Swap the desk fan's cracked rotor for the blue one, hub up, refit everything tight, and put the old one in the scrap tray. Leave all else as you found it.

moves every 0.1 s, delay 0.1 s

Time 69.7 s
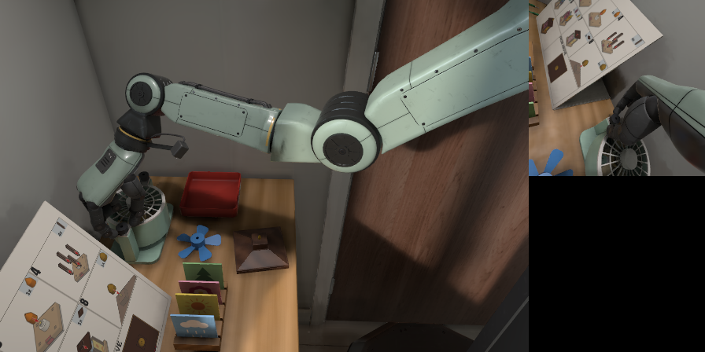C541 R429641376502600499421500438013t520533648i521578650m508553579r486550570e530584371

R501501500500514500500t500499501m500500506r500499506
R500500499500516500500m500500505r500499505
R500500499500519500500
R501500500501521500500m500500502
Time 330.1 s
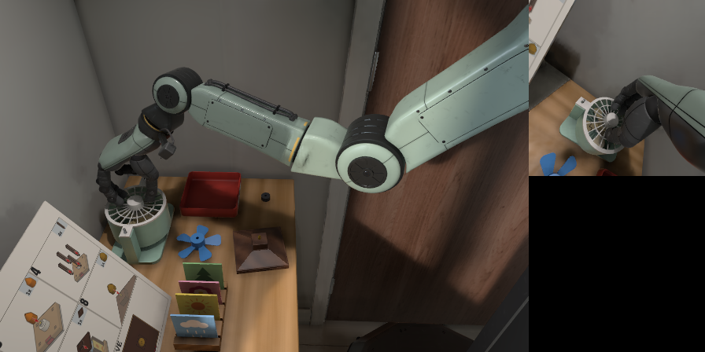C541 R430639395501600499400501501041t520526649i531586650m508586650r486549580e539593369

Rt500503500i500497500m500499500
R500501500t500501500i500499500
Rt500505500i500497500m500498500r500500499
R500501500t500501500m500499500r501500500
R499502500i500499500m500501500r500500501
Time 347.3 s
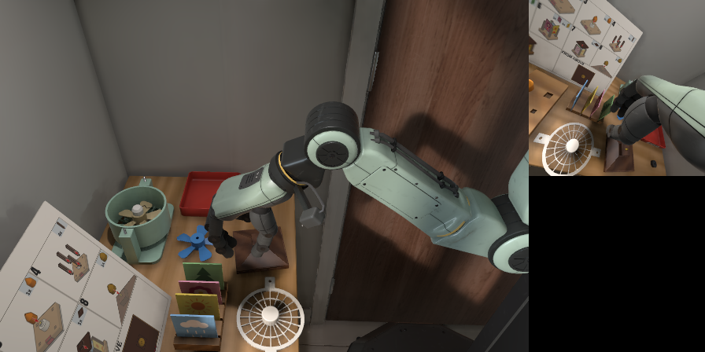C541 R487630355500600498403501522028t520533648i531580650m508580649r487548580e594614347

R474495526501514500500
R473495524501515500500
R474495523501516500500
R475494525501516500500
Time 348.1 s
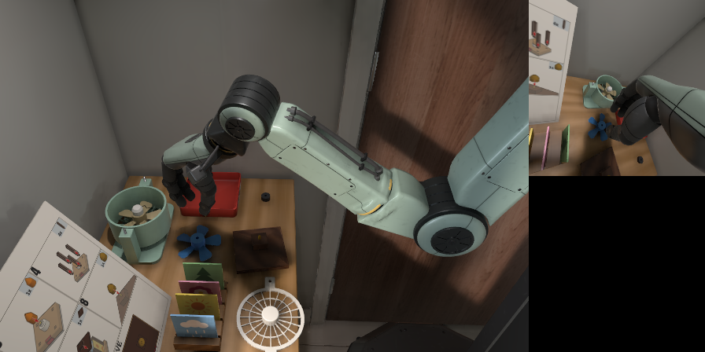C541 R464625377500600498424501565028t520532648i531580650m508580649r487548580e566609351

R476494521501516500500
R475495519501516501500
R474496516501516501500
R474498513501516500500
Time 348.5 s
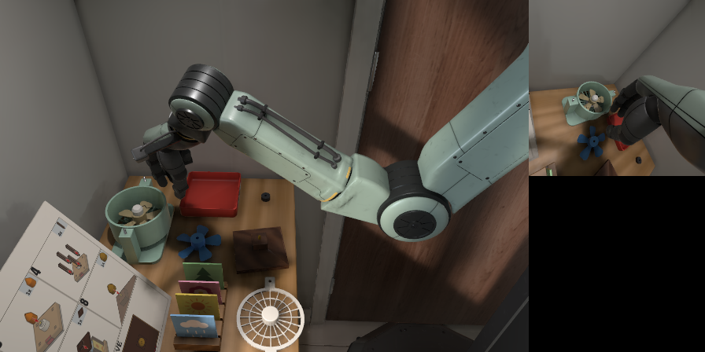C541 R453623386499600499443501582028t520532648i531580650m508580649r487548580e552603354

R474498510501515500500
R475498508500514500500
R477499506500513501500
R478499505501512501500
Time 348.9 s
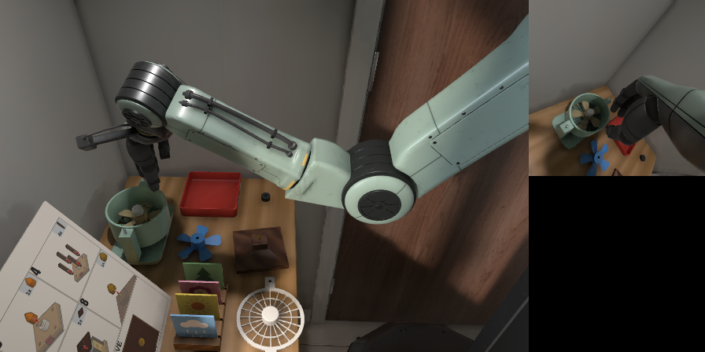C541 R441622391500600498463501593028t520532648i531580650m508580649r487548580e538595355

R480499505501512500500
R482499506501511500500
R485500505500509501500
R488500503500507501500
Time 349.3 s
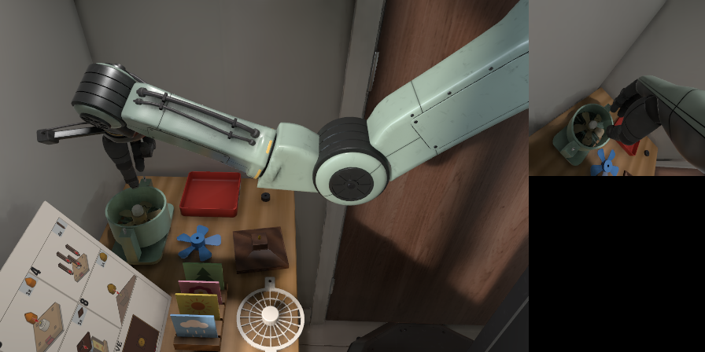C541 R432622393499600499480500598028t520532648i531580650m508580649r487548580e527585355

R492499502500505500500
R496499501
hold
hold
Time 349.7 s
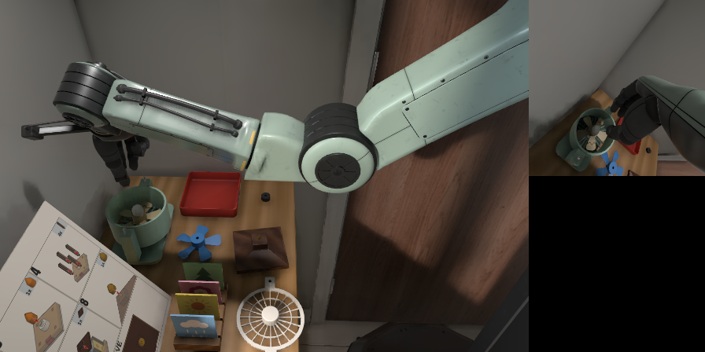C541 R429622394499600499486501599028t520532648i531580650m508580649r487548580e522580356

hold
R500502500
R500508500e501509500
R500516500e501518500
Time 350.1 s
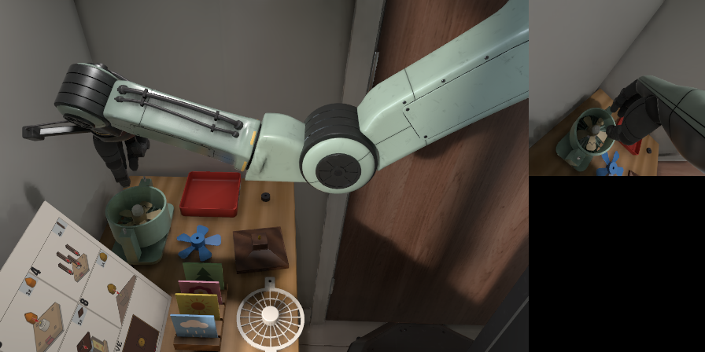C541 R429623394499600499486501599028t520532648i531580650m508580649r487548580e522580356

R500523500e501523499
R500526500e501523499
R500526500e501522499
R500522500e501521499
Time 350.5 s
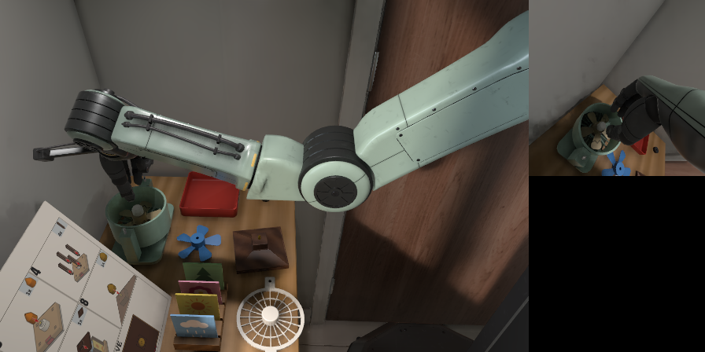C541 R429634394499600499486501599028t520532648i531580650m508580649r487548580e522589356

R500519500e500521500
R500517500e500521500
R500510500e499516500
R500503500
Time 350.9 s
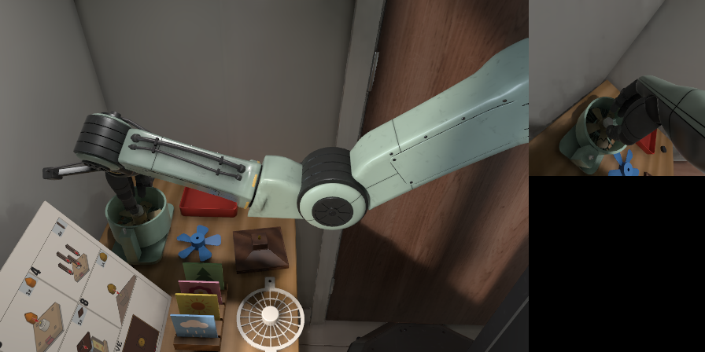C541 R429642394499600499486501599028t520532648i531580650m508580649r487548580e522599356

hold
hold
hold
hold
R500501500t500501500
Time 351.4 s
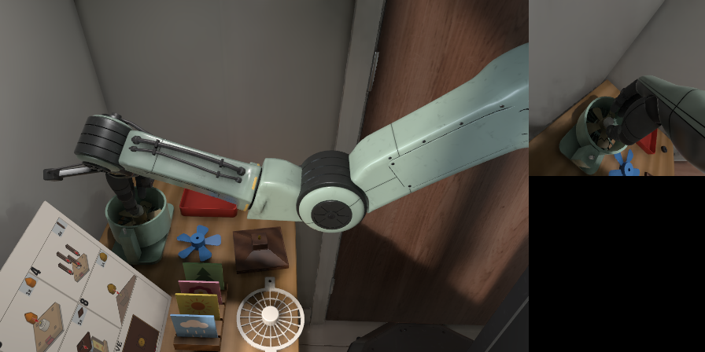C541 R429642394499600499486501599028t520532648i531580650m508580649r487548580e522600356

R501502499t500505499i500498500m500499500r500500498
R501503499t499500500i499500500m500501500r499500500
R500504500t500503500i500498500m500499500r500500499
R499504501t500499500i500500501r500500501
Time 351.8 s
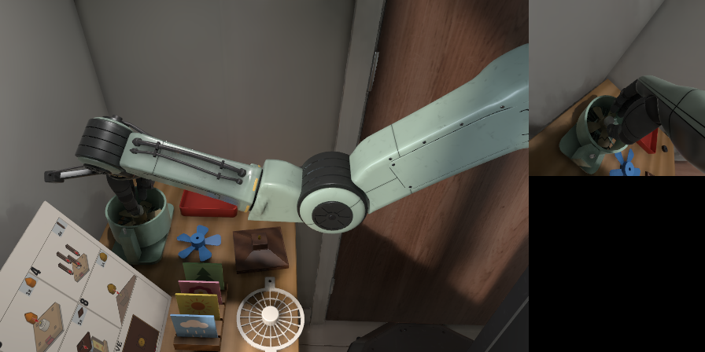C541 R429643394499600499486501599026t519534648i530579650m508580649r486548579e522601355

R499504500t500501500i500499500m500499500
R500504500t500499501i500501500
R500504500
R500504500t500499500
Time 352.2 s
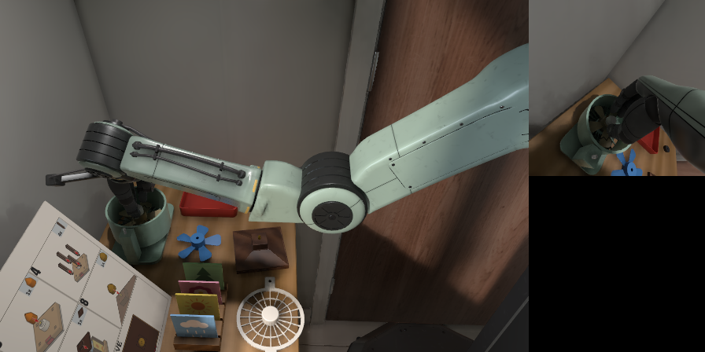C541 R429645394499600499486501599025t519534649i531579650m508579649r486548580e522601355

R500504500
R500504500i500499500
R500504500
R500504500
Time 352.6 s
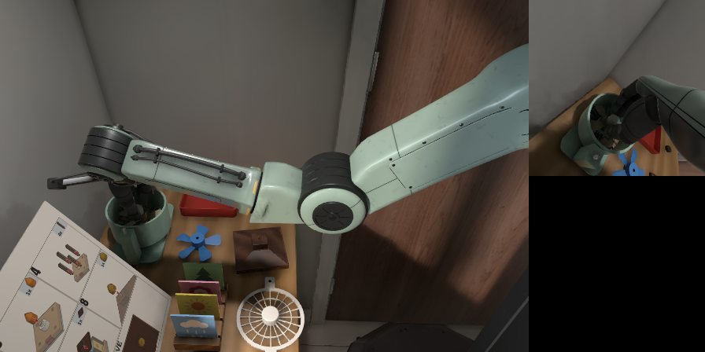C541 R429647394499600499486501599026t519534648i531579650m508579649r486549580e523601355

R500504500
hold
R500501500
hold
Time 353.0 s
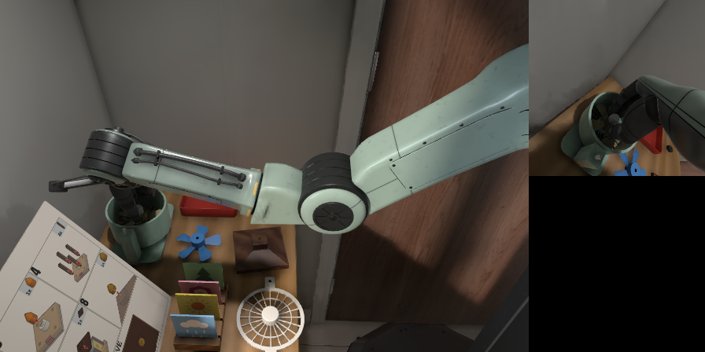C541 R429648394499600499486501599026t519534648i531578650m508579649r486549580e523601355

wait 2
Rt500503500i500496500m500498501
R500499501t500504500i500494500m500496501
Rt500504500i500494500m500495500
Rt500504500i500494500m500494500
Rt500499500i500499500m500494500
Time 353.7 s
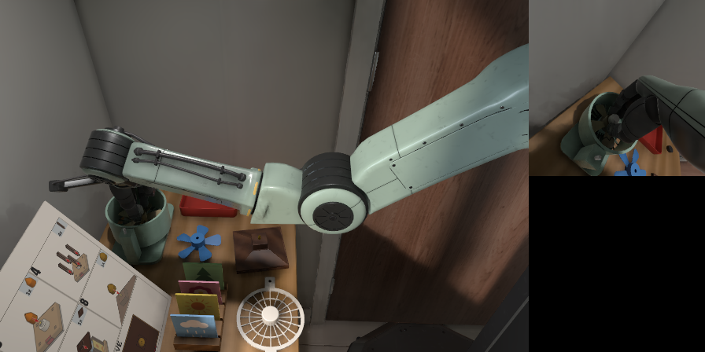C541 R429648394499600499486501599019t520537649i531574650m508575650r486549580e523601356

Rm500495500
Rt500501500i500497499m500499500
Rt500506499i499494499m500498498r500500499
Ri499495499r500500497
R500500499500496500500m500497499r500500496
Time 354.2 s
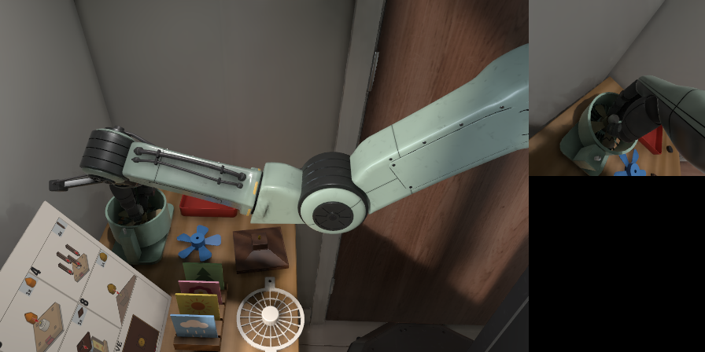C541 R429648394499600499486501599015t519537649i531572651m508571650r486549579e523601356

R500500500500492500500
R501500500500490500500r500500497
R501500499500489500500t500506498i500495498r500501497
R501500499500489500500m499497498r500501497
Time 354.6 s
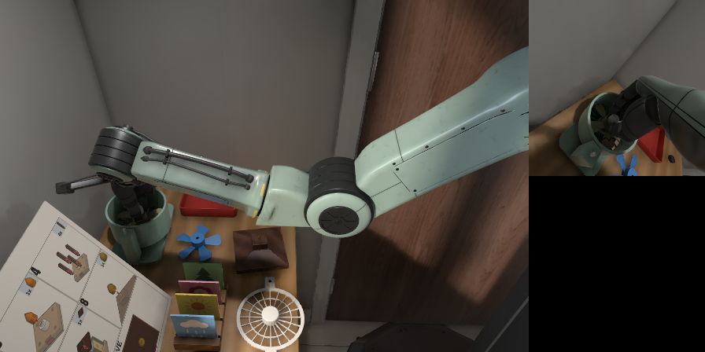C541 R429648394499600500474500596015t520537649i531572651m508571650r486549575e525603356

R501501499500491500500t499507498r500501497
Rm500496498r500501497
Rt499506499
Rr500501498
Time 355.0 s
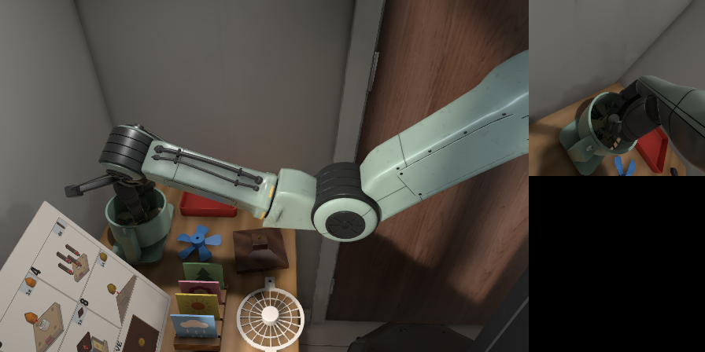C541 R429648394499600500464500593014t520538648i532571650m508571650r486550571e528606356

hold
R500500499499499500500
R500500499499495500500
R500500499500491500500
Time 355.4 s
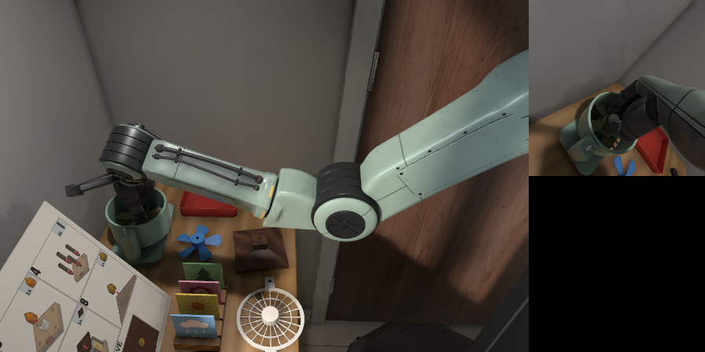C541 R429648394499600499463501593014t520538649i532571650m508572650r486551569e528606357

R501500500500488500500
R501500500500486500500
R500500500500485500500
R500500500499483500500
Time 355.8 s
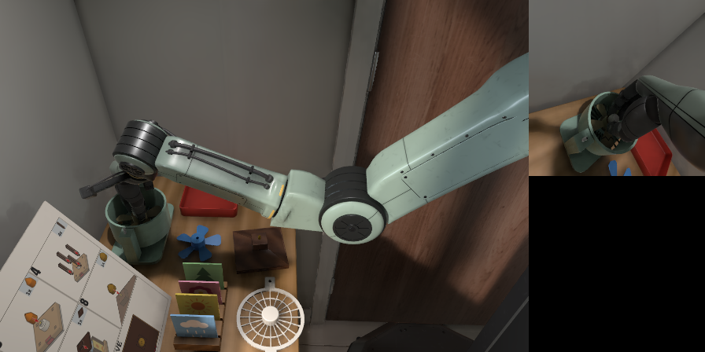C541 R430648394500600500446500584014t521538649i532571650m508571650r486551569e532609358

R500500500499481500500
R501500500500480500500t496506498i498495499m500497499
R501500500500479500500
R501500500499478500500
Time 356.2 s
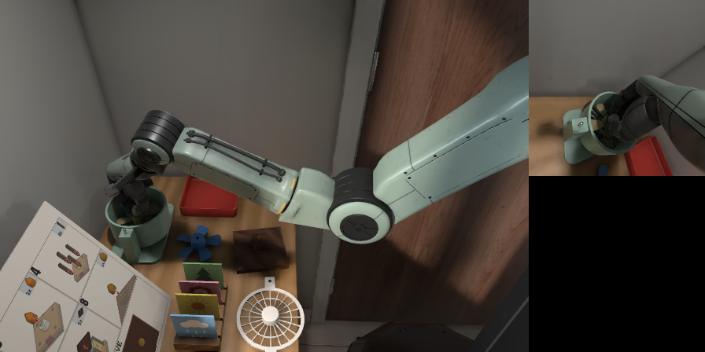C541 R430648394500600500424500565015t520538649i531572651m508572650r486551569e536612360

R500501500499477500500
R500501501499476500500
R501500501500475500500
R501500501500475500500m500496498
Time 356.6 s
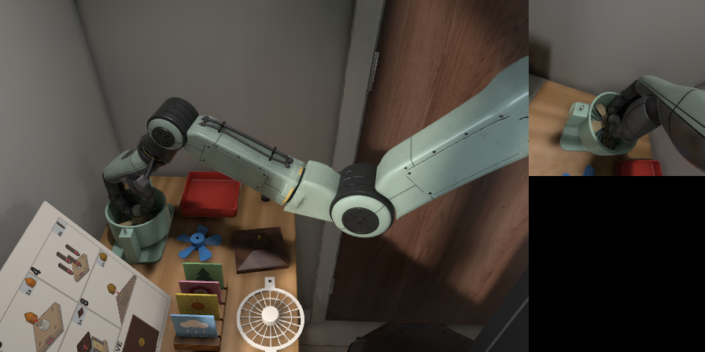C541 R430648395501600500406501534015t519538649i531572651m508572650r486551569e538613364

R501500501499476499500
R501500501499476499500
R501500501500476500500
R501500501500476500500
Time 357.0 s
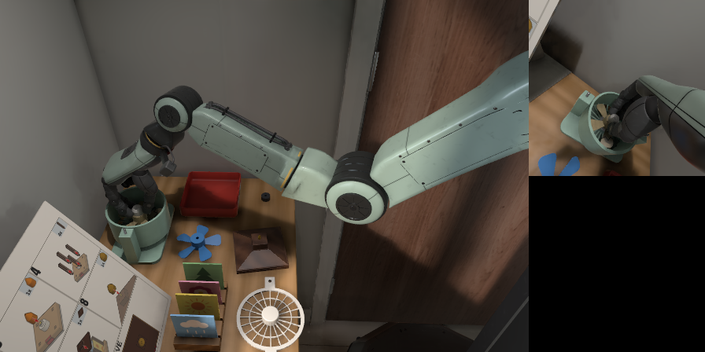C541 R430648395501600500400501497015t519538648i531572651m508572650r486551569e537611370

R501500501499476499500
R501500501499477499500
R501500501499479499500
R500500501500480499500
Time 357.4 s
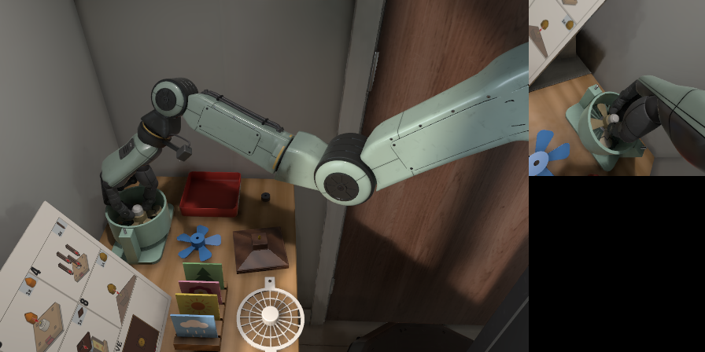C541 R430648395501600501407501462015t519538648i531572651m508572650r486551569e533606376

R500500501500481500500
R501500501500482500500
R501500502500483499500
R500500502500485499500
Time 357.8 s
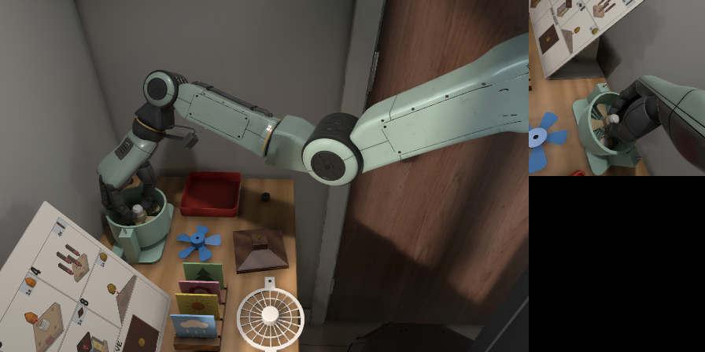C541 R430648396501600501422501438015t519537649i531572651m508572650r486551569e528599380

R501500501499488499500
R501500501500490499500t501506499m500498499
hold
R501500501500498500500
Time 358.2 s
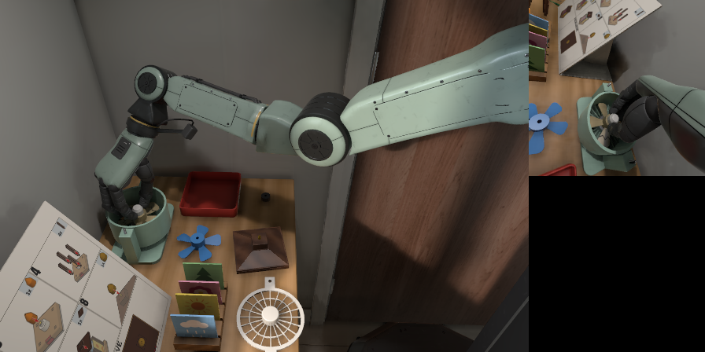C541 R429648396501600501434502425015t519538649i531572651m508571650r486551569e523591383

hold
R501500501500500499500
hold
hold
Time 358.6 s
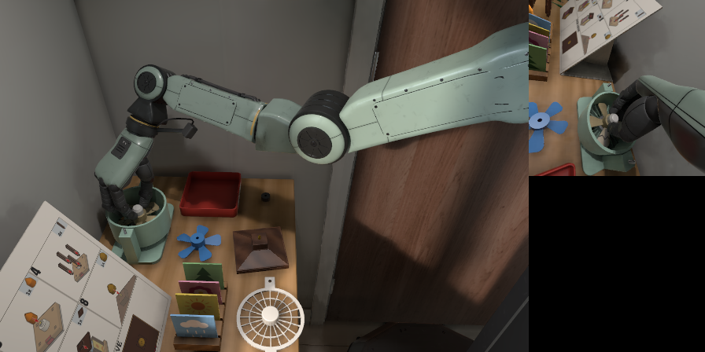C541 R429648396501600501434501425015t519538649i531573651m509571650r486551569e522590384

hold
R502500500500504500500
R501500500500507500500
R501500500500510499500
R501500500500512499500
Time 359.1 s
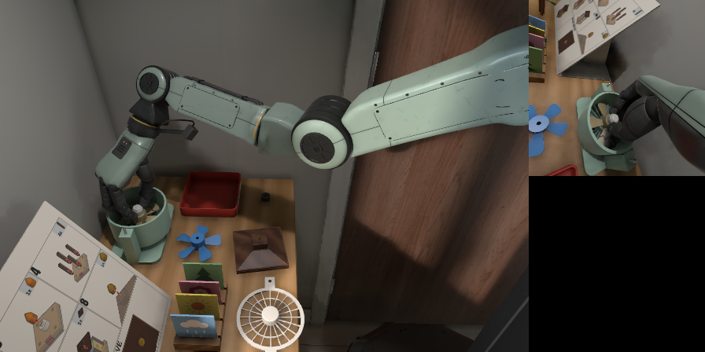C541 R429648396501600501430501428015t519538649i531573651m509571650r486551569e524593383

R500500500500512500500i499492498
R500500500501512500500
R500500500501511500500
R500500500500509500500t504506499i499494498
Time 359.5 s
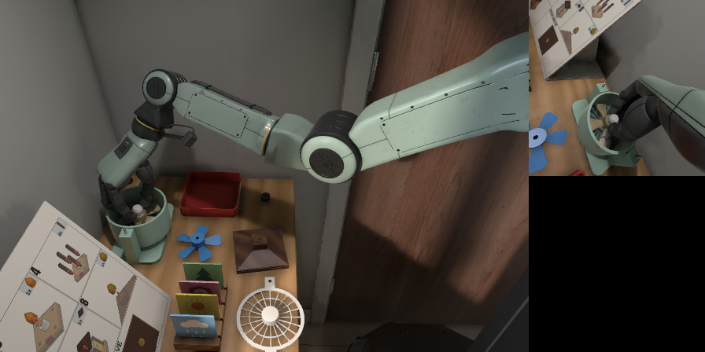C541 R430648396501600500418501442014t517538649i531571651m509571650r486551569e528599380

hold
hold
Rt504505499i499496499m500498500
Rt501502500i499499500m500499500
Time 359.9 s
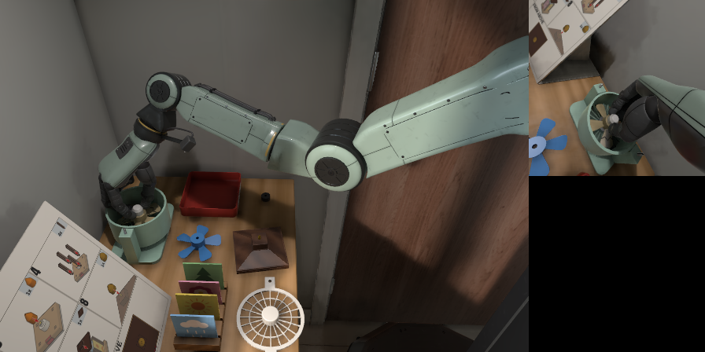C541 R430648396501600500414501449014t516537649i531571651m509571650r486551569e529601379

Rt500499500i500501500m500501500
R501500500500501500500
Rt500499500i500501500m500502500
R500500500t500499500i500501500
Rt500497500i500503500m500503500
Rt501495500i499508499m500506500r500499503
Rt502497500r500499506
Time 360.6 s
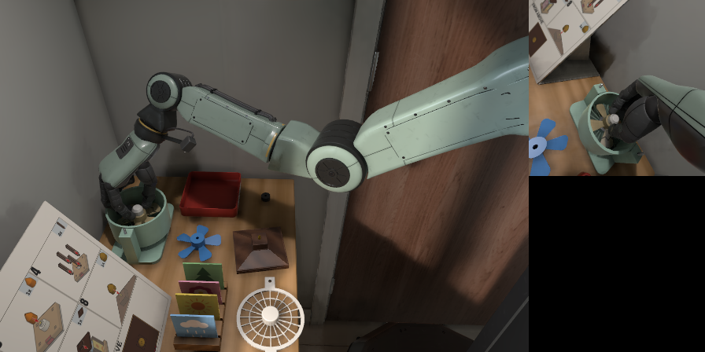C541 R430648396501600500414501450019t516535649i532574651m509573650r486551569e529601379

Rt503499500i499504499r500498508
R500500500t502501500i500500499r500499506
Ri500499500r500499504
Rt501501500
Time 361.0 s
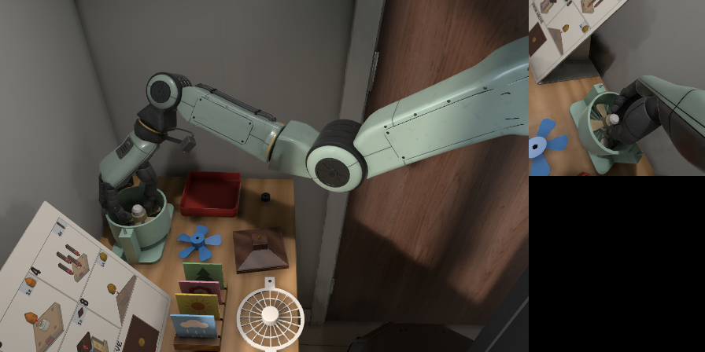C541 R430648396501600500414501450027t519533649i530580650m509579650r486549577e529601379

hold
Rr500500501
R500500500500501500500
R501499500500505500500
R502499500500510501500
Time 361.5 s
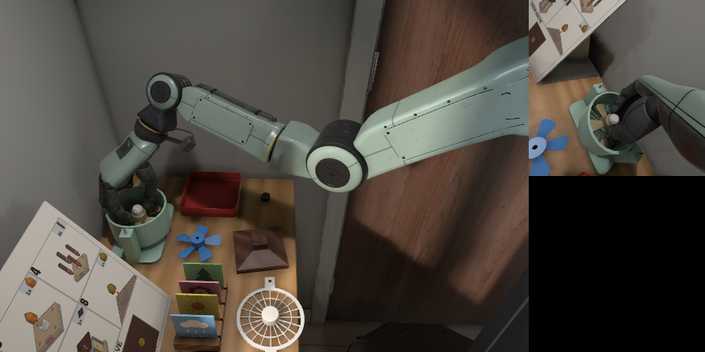C541 R430648396501600500413501451026t519533649i531579650m509579650r487548580e530601379

R502500499500513501500
R502500499499513500500
R501500499499508500500
hold
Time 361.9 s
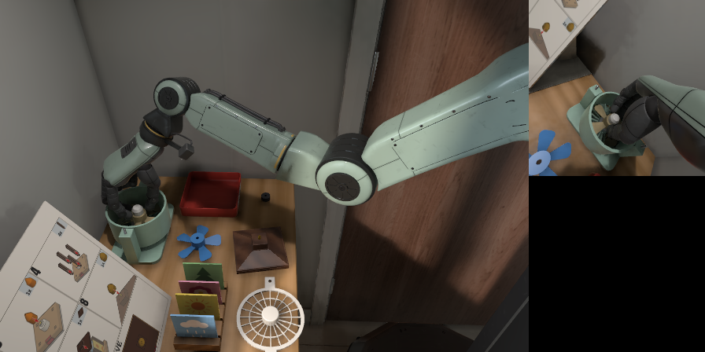C541 R431648395501600499405500468026t519533649i531579650m509579650r487548580e533606376

hold
R499500500t500502500i500499500m500498500
Rt500505500i500495500m500495500
R499500499t500505500m500495500
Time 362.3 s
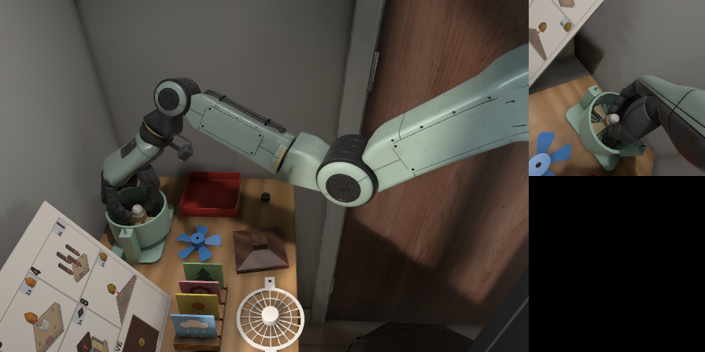C541 R430648395500600499405500468024t519534649i531579650m509578650r487548580e534607375

Rt500505500i500495500m500494500
Rt500500499i500495500m500494500
Ri500495500m500498500
Rt500503499i500499500m499498499
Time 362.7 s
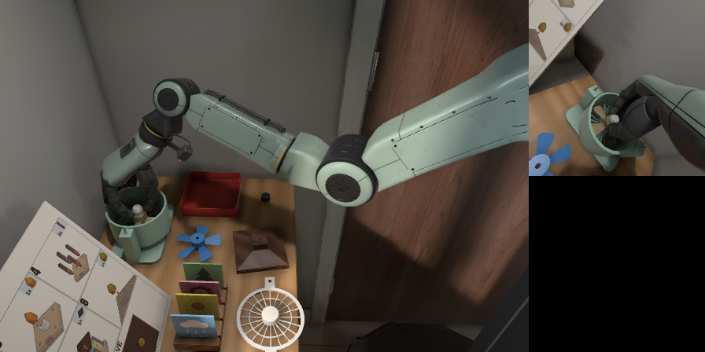C541 R430648395500600499405500468017t519536649i531573650m509572651r487548580e534606375

Rt501509499i500499499m499496498r500500499
Rt501513497i499497498m499495497r500500496
R500499500500498500500
R500499500500495500500t501511497m500494497r500500496
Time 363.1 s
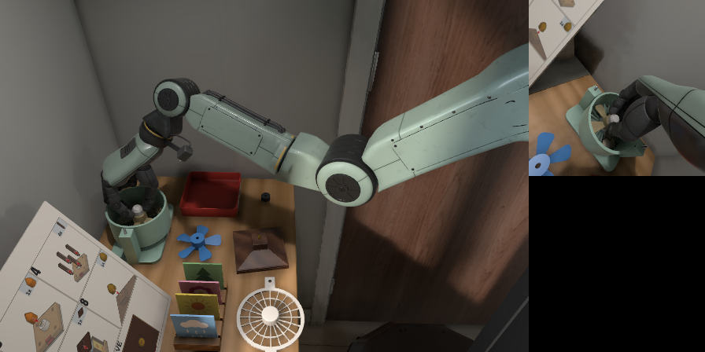C541 R430648395500600499405500468014t519538649i531572650m508572650r487549577e534606375

R499498500500493500500i499495499r500500497
R500498500500492500500r500500497
R500498500500492500500t500511497r500501497
R500498500500492500500t499512497m500493498r500501497
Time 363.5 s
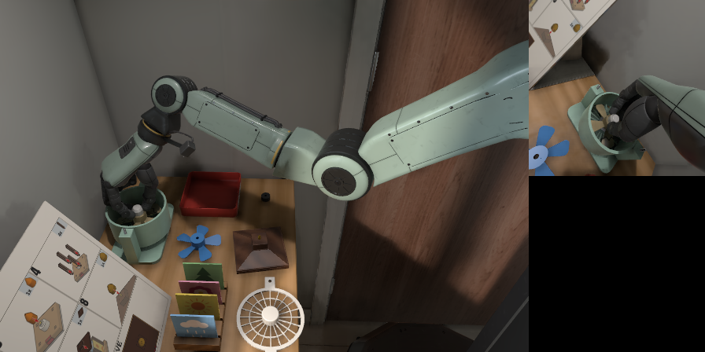C541 R430648395500600499409500458014t521538649i531572650m508572650r487549573e532604377

R501498501500493500500r500501497
R501499501500495500500r500501497
R501499500500497499500i499494498m500493497r500501497
Rt498513496m500492496r500501498
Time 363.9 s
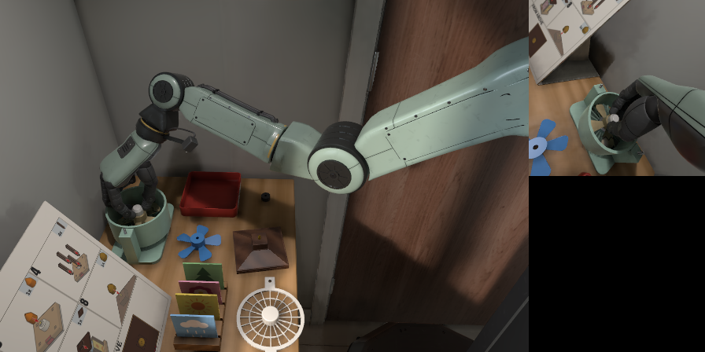C541 R430648396500600500414500450014t521539649i531573650m508572651r486550569e530602379

Rt497514496i499493498r500501499
hold
hold
R501499500500496500500
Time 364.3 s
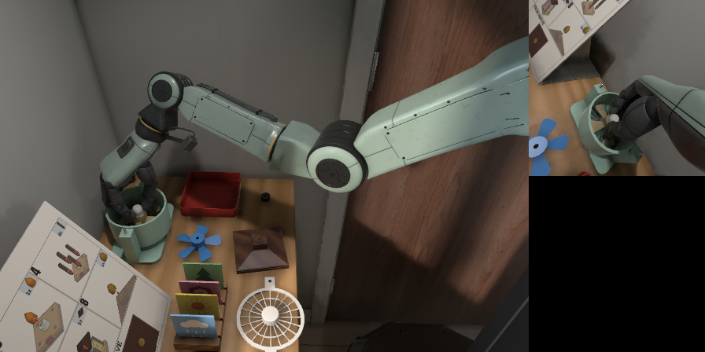C541 R430648396501600500414501449014t521539649i531573650m508572651r486551568e530602379

R500499500500493500500
R500500500500491500500
R500500500500489500500
R500499500500490499500t495513496
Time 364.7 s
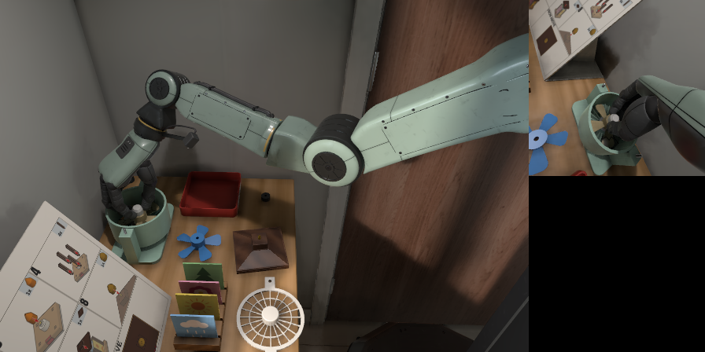C541 R430648396500600500420500440014t522539649i531572650m508572650r486551568e528599380

R500499500500492499500
R500499500500495500500
hold
Rt493513496
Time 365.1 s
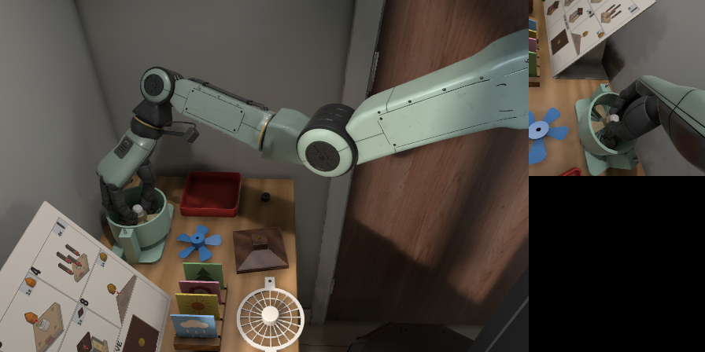C541 R430648396501600500426500433014t522539649i531572650m508572650r486551568e526595382

hold
hold
R500499500500501499500
R500499500500505499500
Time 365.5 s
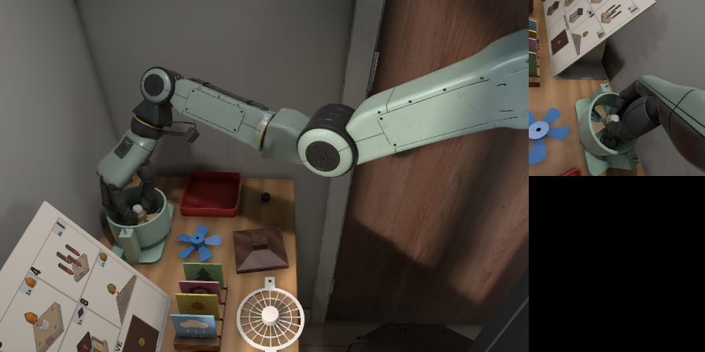C541 R430648396501600500426500433014t522539649i531572650m508572650r486551568e526595382

R500499501500509500500
R500499500500512500500
R500499500500513500500
R500499500500513500500
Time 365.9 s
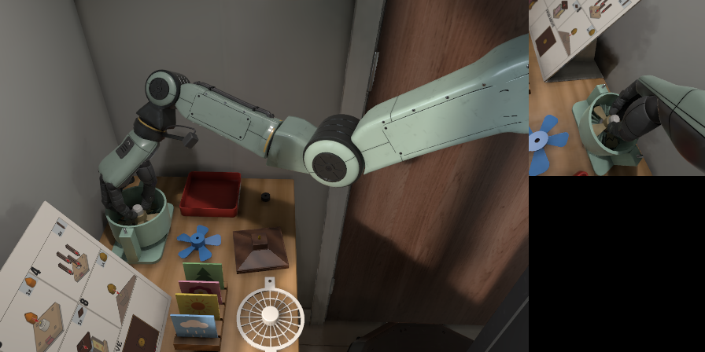C541 R430648395501600499416501445014t519538649i531571650m508573650r486551568e528599380

R500499500500512500500
R500499500500510500500
R499499501500507500500
Ri499497498
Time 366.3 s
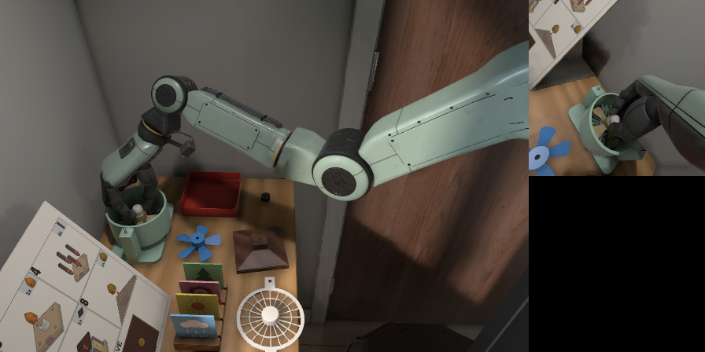C541 R430648395501600499408500460014t517539649i530570650m509573651r486551568e532604377

hold
R500499500t500514496
hold
R500499500500502500500
R500499500500504500500
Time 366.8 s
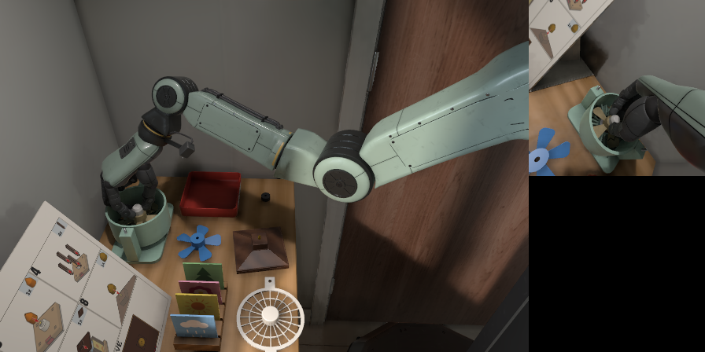C541 R430648395501600499408500462014t516539649i530571649m509573651r486551568e533605377

R500499500500506500500
R500499500500509499500t502514496m499490496
R500499500500511499500
R500499500500511500500
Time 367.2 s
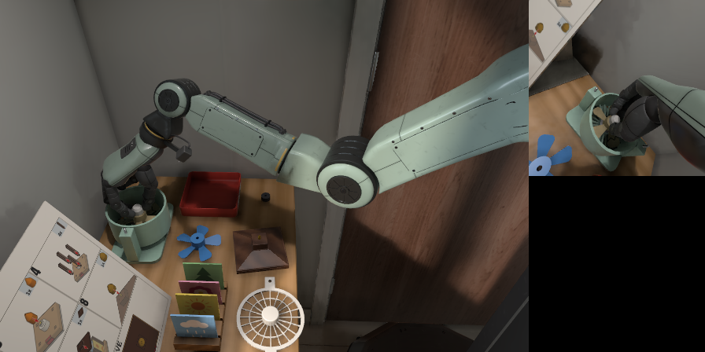C541 R430648395501600499404500473014t515539649i530570649m508573651r486551568e534607375

R500499500500511500500
R500499500500511500500t505514496m499489495
R500499500500510500500
R500499499500508500500
